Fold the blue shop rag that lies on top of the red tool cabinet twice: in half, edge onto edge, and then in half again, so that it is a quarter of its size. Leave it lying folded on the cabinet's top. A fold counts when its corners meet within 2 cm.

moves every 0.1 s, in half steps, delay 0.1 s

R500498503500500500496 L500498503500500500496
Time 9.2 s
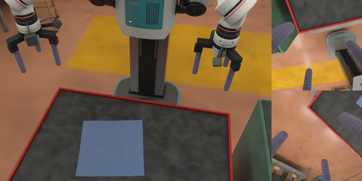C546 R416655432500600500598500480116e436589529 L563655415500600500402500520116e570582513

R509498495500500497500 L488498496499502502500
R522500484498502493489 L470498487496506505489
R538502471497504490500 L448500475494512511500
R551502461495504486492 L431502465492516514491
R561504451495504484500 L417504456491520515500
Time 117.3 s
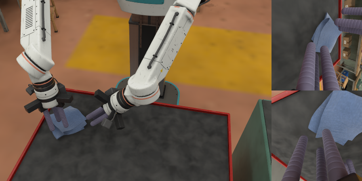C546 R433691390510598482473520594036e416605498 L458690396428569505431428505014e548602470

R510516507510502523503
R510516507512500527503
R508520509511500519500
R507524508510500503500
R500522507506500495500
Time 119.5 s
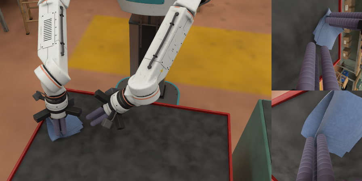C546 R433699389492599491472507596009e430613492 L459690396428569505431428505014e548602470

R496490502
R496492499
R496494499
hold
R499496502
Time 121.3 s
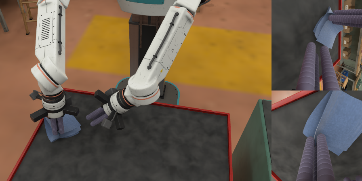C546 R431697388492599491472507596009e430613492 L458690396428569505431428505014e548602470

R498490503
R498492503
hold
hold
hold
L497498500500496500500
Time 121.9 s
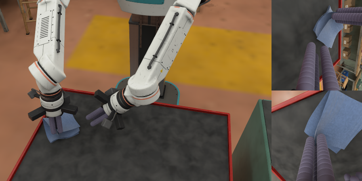C546 R431695388492599491472507596009e431613491 L458690396428569505431428505014e548602470

L491500498502490501500
L485500496502482504500
L481502495504476505500
L476502492505470506500
L473502489506466505497
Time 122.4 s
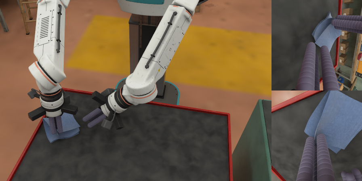C546 R431695388492599491472507596009e431613491 L454691394426567496433426492014e547600471

L471504488505464504500
L473506489504464505500
L477506490504468505500
L480506493505474504500
L476506494503484502500
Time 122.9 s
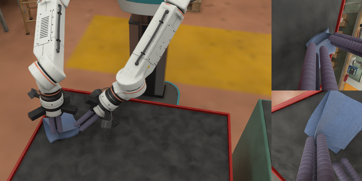C546 R431695388492599491472507596009e431613491 L447693391428565476443424468011e543598473

L476508494
L485504496
hold
L503496502499500502500
hold
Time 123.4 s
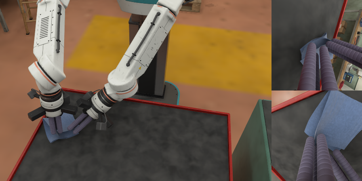C546 R431695387492599491472507596009e431613491 L442695389428565473445424465011e539601474

hold
L503506502
L504514501
L504514501
R502498504499500502510 L503510502
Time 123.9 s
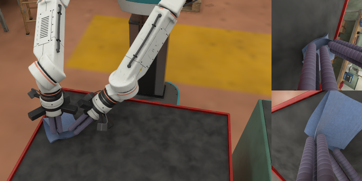C546 R431695388492599491472507596009e431613491 L443697389428564473445424465011e540603473

R502496501492498497508 L502506504
R498496499485498493513
R494496501482500497500
R496498499486500499500
R495498496489500501500
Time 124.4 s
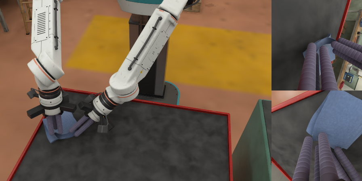C546 R430695387494598482471516594018e425607494 L443698389428564473445424465011e540603472

R493502492490500503500
R492504491492500501500
R490508493494500501500
R490512493
R492512494
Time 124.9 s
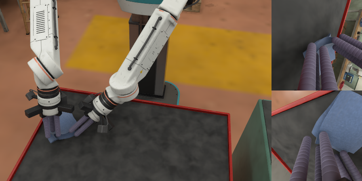C546 R428696384493596474471523593022e422605496 L443698389428564473445424465011e540604472

R494512495
R495510496
R497506498
R497504500
hold
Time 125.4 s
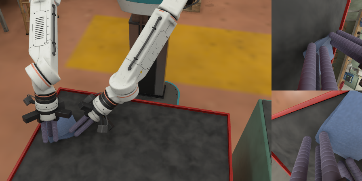C546 R425700382493596474471523593022e423610494 L443698389428564473445424465011e540603472

hold
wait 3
R503498502
hold
R503498502
hold
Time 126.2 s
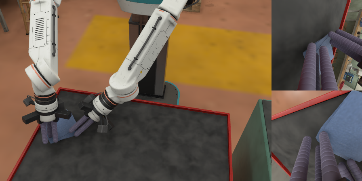C546 R425700382493596473471524593022e424611494 L443698389428564473445424465011e540604472

hold
R502484507
R506472512500498500500
R507466520501494496500e480490510
R511470529503486490504
R512476534504480485500
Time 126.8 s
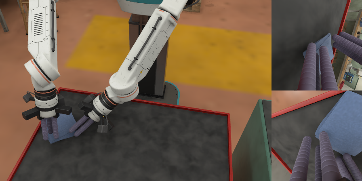C546 R427695384497596474468524592022e418606497 L443698389428564473445424465010e540604472

R513482535505476481508
R515484537504472478500
R516488538504472478503
R515492539506474479500
R517494541506472479503
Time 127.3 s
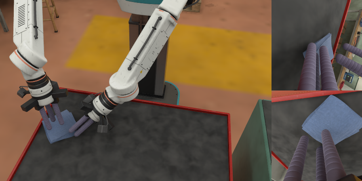C546 R430691394520596479452528583033e405606503 L443698389428564473445424465011e540604472

R518496539504472478500
R516500538504474478504
R515502539506474479500
R515506539506474479500
R515512537503478482500
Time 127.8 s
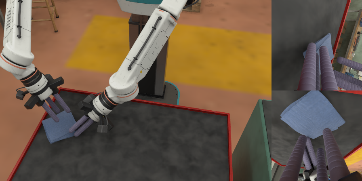C546 R434691403541591490439535571040e399612506 L443698389428564473445424465011e540604472

R514518534504484488500
R513522525502490494500
R508524516
R504520508
R502514504
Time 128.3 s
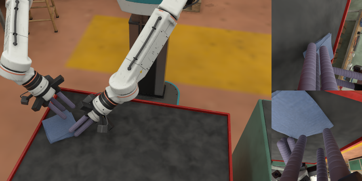C546 R436697410550586498434540564040e396617507 L443698389428564473445424465011e540604472

R503508502
R503504502
hold
hold
hold
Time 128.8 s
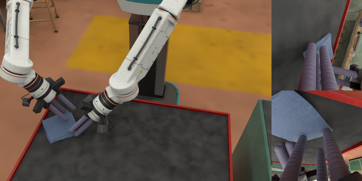C546 R436699410550586498434540564040e396618507 L443698389428564473445424465011e540604472

L502500501
L503502502
L501502506
L500502510
L497502513
L499502512500500500503
L499502512500500500503
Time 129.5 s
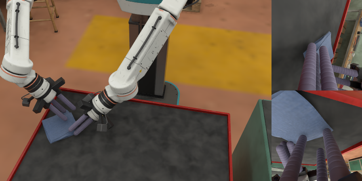C546 R436699410550587498434540564040e396618507 L442698391428564473445424465010e540603472

L497502513500500500503
L497504513
L497504513
hold
hold
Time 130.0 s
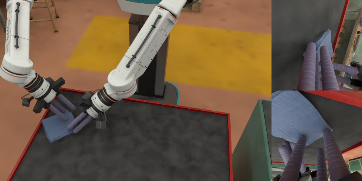C546 R436699410550586498434540564040e396618507 L441698393428564473445424466012e541602473

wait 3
R503492502501502498500 L502502504
R503486502505504496500
R504484501509508495497
R507484500515514494495
R507484500519518492500
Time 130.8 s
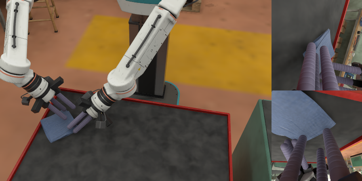C546 R437697410553585501438538569040e397618507 L441698393428564473445424465013e541602473

R510484500521518489494
R512486501524520488500
R513488500524520488496
R516490499524520488500
R516492499523520490500 L502502504
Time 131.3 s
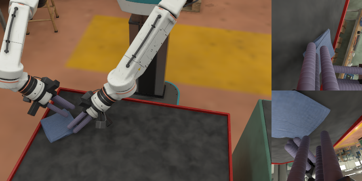C546 R439693409562578508457526586026e402622502 L441698393428564473445424465013e541602473

R516496499520518490500
R513498500516514492500
R509504502512510494500
R509504502506508495500
R506510505
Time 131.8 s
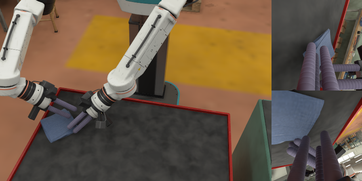C546 R442693408570571510471515595026e408628499 L441698393428564473445424465013e541602473

R504514505
R502514504
R504510505
R504508505
R502506504
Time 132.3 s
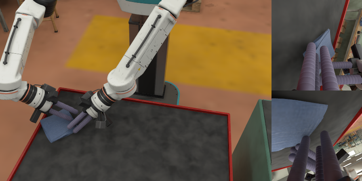C546 R442697408570570510472514595026e409630498 L441698393428564473445424465013e541602473

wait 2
R504500505
hold
R505500504
R507500500
R510500497
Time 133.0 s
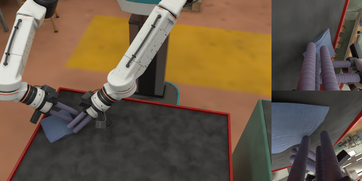C546 R442698408570570510472515595026e409631498 L441698393428564473445424466013e541602473

R512500497
R511500499
R510500500
R509500502
hold
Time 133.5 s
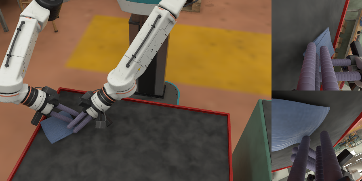C546 R443698406570571510472514595026e413633496 L441698393428564473445424466013e541602473

hold
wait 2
R506494505
R505490506500498500503
R501492511494488505500
R498496516488476509506
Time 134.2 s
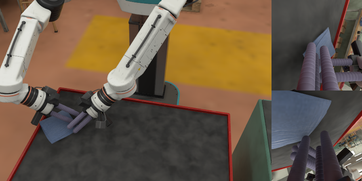C546 R443697406570571511470515594026e414633496 L441698393428564473445424465013e541602473

R498496519486472512500
R500500520486470512504
R493498520486470512500
R494502518486472512503
R494500518486472512500
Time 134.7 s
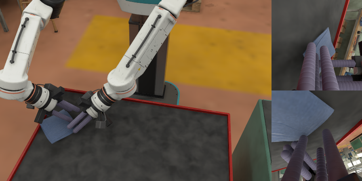C546 R441698410556581519442523578039e415628495 L441698393428564473445424465013e541602473

R494500518486470512504
R492500517486472512500
R491500515486472512503
R491500515486470512500e494494505
R492500514487472510500e494496505
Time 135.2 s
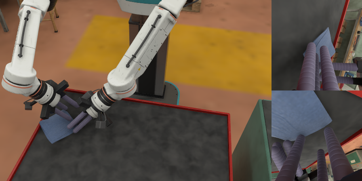C546 R439698413543588521422524557046e413623497 L441698393428564473445424465013e541602473

R495502509491484505500
hold
hold
hold
hold
R500496503494496498500
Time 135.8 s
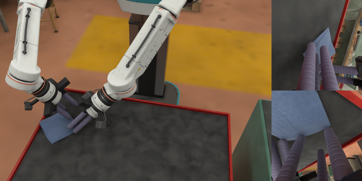C546 R438699414537591520416524548046e410620498 L441698393428564473445424465013e541602473

R499496502488490496500
R494496501487488497500
R497498500487488497500
R499502502
R500506503
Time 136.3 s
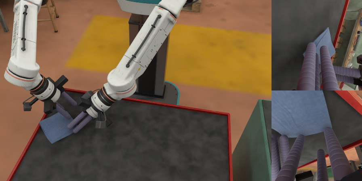C546 R436698413538591514412531537046e405619501 L441698393428564473445424465013e541602473

R503506502
hold
R506502502498500499500
R508502499
R510502497500500500500
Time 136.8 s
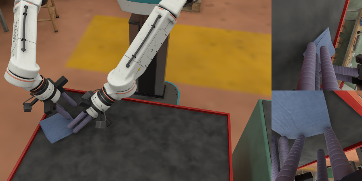C546 R437699413539591514413531537046e405619501 L441698393428564473445424465013e541602473

R510502497
R510502497
R507502498
R508502499
R508502499
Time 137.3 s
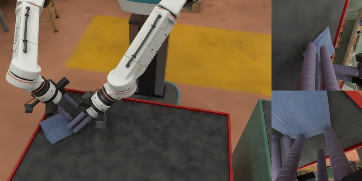C546 R438699412538591514413531537046e407620500 L441698393428564473445424465013e541602473

R508502499
hold
hold
hold
R502488504
R502472507
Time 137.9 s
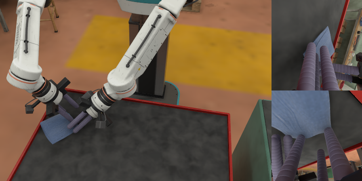C546 R439699411538591514412531537046e408620499 L441698393428564473445424465013e541602473

R499450517
R495436529
R488436541
R487446550
R487462543
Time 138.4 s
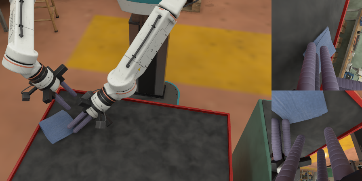C546 R437685418539591513413531537046e398608508 L441698393428564473445424465013e541602473

R491476531
R498488516
hold
R503498502
hold
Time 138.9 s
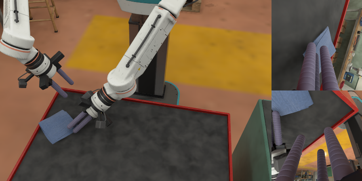C546 R435681424539591514413531537046e394606511 L441698393428564473445424465013e541602473

L503498502
L505488504e485498506
L505478506498500499500e490490507
L505476506490508497500e498492503
L506480505484514495500e500498500
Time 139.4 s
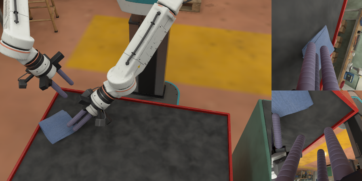C546 R435681423539591514413531537046e394606511 L441695394428564473444424467013e540599474

L507486508479518491500
L508486506476522492500
L507484508476522492500
L510486510475522490500
L510488513475522490500
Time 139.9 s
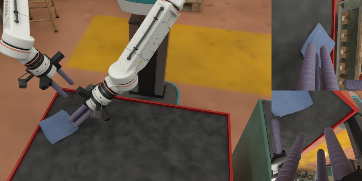C546 R435681424539591514413531537046e394606511 L442692395428564473434425495013e543596474

L511490511475522490500
L511490511476522492500
L510490513476522492500
L512494514475524490500
L512494514475524490500
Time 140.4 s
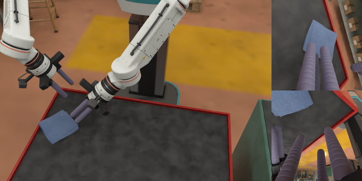C546 R435681424539591514413531537046e394606511 L445690398428564473431434528013e549594473

L512496514476522492500
L512498514476522492500
L512502514475522490500
L513500513475522490500
L512502514475522490500
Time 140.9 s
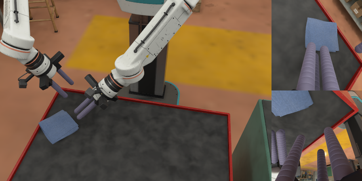C546 R435681424539591514413531537046e394606511 L448690401428564473435453560013e556593472

L511504511475522490500
L509508512476522492500
L508508509476522492500
L507508508479520491500
L505508506480516493500
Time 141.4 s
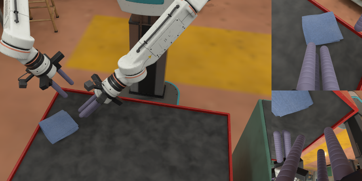C546 R435681424539591514413531537046e394606511 L449692404428564473447474581013e561595471

L504508505486512495500
L503504502491510495500
L503500502494506498500
hold
hold
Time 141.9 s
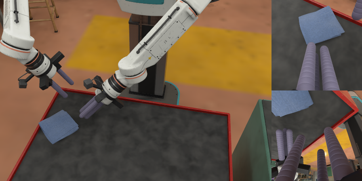C546 R435681424539591514413531537046e394606511 L450694404428564473453483587013e562597470

hold
R507504490499500504505 L512494501500504503500
R511510476500498510516 L523492503499510504500
R518524461502498517500 L537492501499516504500
R522536451501498521503 L544490501499522504500
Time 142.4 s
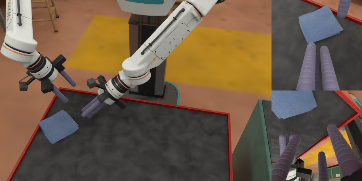C546 R437684418532593515410525536062e402607505 L454692404425563478459483590013e568599469

R521550456500498523500 L544488501500522507500
R516556467499498522500 L540488503500520507500
R508548483 L530492503499516504500
R502534497 L519492505499512502500
R496516502499500502500 L508494506499506502500
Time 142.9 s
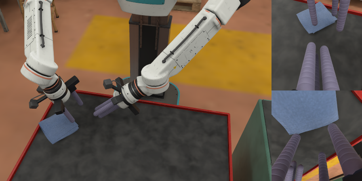C546 R440697410519597516407513535066e415614497 L464690404420559491476482595013e579604468

hold
L500500503
R502498504
R502500504
R502506504
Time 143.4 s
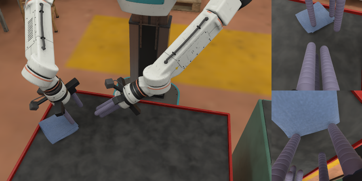C546 R440698410519597516407512535066e415615496 L464690404419558491477482596013e580604468

R501512506499498502500
R499512504
R500508503
R500506503
R502506504 L502498501
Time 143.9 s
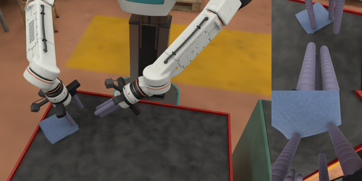C546 R440700410518597515407512534065e416615496 L464690404419558491477482596013e580604468

R505506504
R509506505
R515506507501500498500
R520506510
R523506510
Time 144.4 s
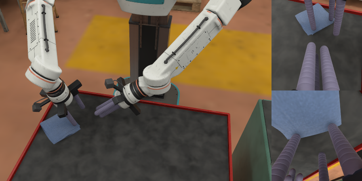C546 R442700410518597515407512534066e416615496 L464690404419558491477482596013e580604467

R523506510
R521506509
R517506508
hold
R505506506
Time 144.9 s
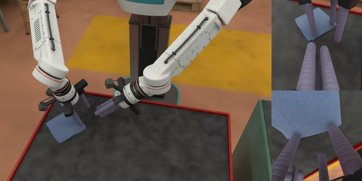C546 R446700411518597515407512534066e416614496 L464690404419558491477482596013e580604468

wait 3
R504508505501500498504
hold
R506508505502500501507
hold
R505508504501500498505
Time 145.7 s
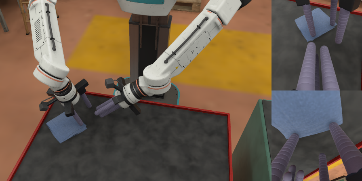C546 R447700411518597515407512534071e417614496 L464690404419558491477482596013e580604468

R505508504
R505508504501498498504
R508508503
R508508503503500500504
R508506503
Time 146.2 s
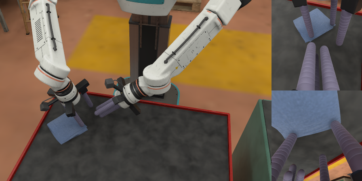C546 R448700411518597514407512534079e417614496 L464690404419558491477482596013e580604468

R506508505
hold
hold
R504504505505500504497
R503502502508498506490
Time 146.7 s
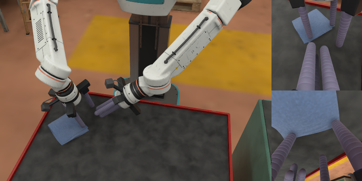C546 R449700410518597514407513534083e418614496 L464690404419558491477482596013e580604468

R504502501509498505500
R503504500506498502492
R501504498503498502493
R503504500
R502508501500500497500
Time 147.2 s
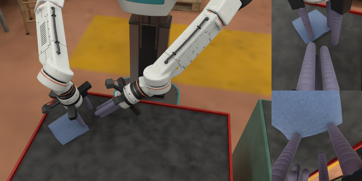C546 R449700409515597518406508533065e425617493 L464690404419558491477482596013e580604468

R500510503496500495500
R499514504494500495500
R499516504495500496500
hold
R502516504501500498500
